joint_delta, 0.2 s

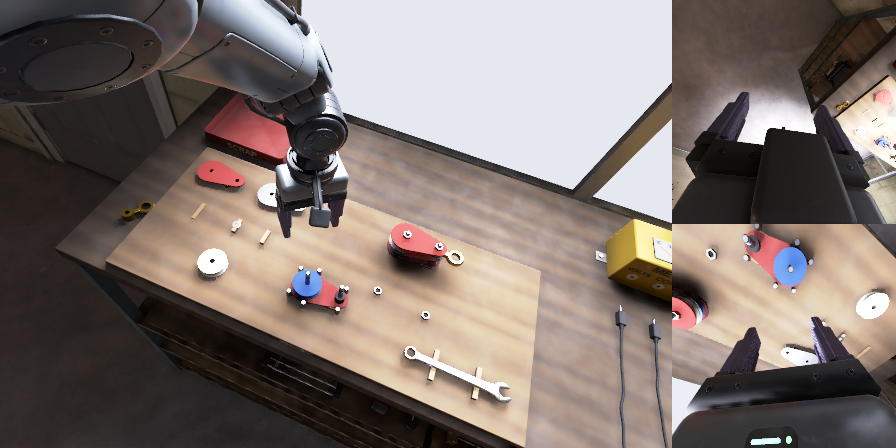R joints -1 124 -43 103 -41 24 85, 276 -652 120, 0 -1 -100, -27 96 0, 71. L joints 129 -3 -115 66 -84 46 153, 527 -7 349, 0 0 -100, 0 -100 0, 94. Torso joints 547. Camera -86 -631 632, 57 -10 -82, -5 -99 9

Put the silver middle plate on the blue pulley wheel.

R450497562494495500434505 L500500500500500500500500
